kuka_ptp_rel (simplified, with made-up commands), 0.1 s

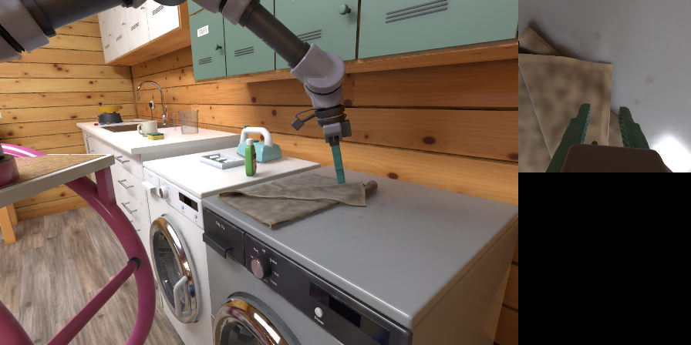R joints -37 59 -19 73 8 45 10, 900 238 81, 20 4 -98, -11 -99 -7, 34. Camera 791 -479 284, -13 96 -26, 99 13 -3

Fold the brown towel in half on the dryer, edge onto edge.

PTP_REL {A1 -0.14, A2 1.24, A3 -1.34, A4 -2.37, A5 0.23, A6 1.45, A7 1.02}
